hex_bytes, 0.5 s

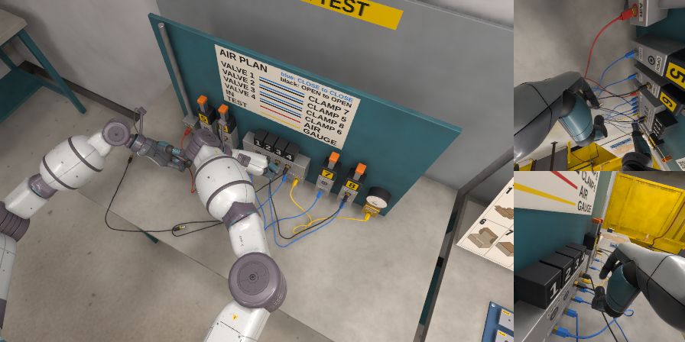R 7 984 522, 41 90 15, 83 -29 -47, 8, tips 24 38 133, 26 78 135, 9 54 93. L -258 972 558, 95 3 -30, 3 -100 -2, 8, tips 24 -38 133, 26 -79 135, 9 -54 93. Base. Camera 1949, -3 88 47, 100 3 0

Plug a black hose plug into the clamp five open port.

78A80E7C08DB7E9842EF28008008008008008008008008007C27AA72B8CB836809EDD800800800800800800800800800800800800
